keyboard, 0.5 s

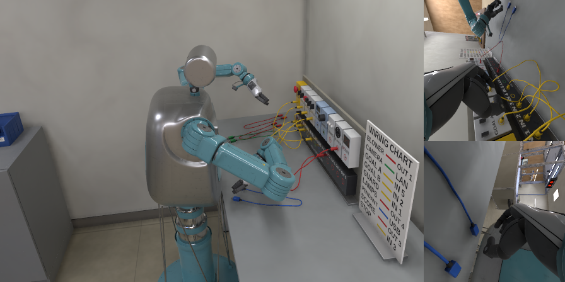R 21 866 1317, -60 74 30, -45 0 -89, 15, tips 17 26 107, 17 68 108, 6 44 74. L 219 692 1800, 66 75 6, -9 1 100, 11, tips 18 -28 106, 18 -66 107, 6 -43 74. Base. Camera 921, -4 44 90, 100 9 0

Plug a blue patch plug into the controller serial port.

R> d1 f18 s1
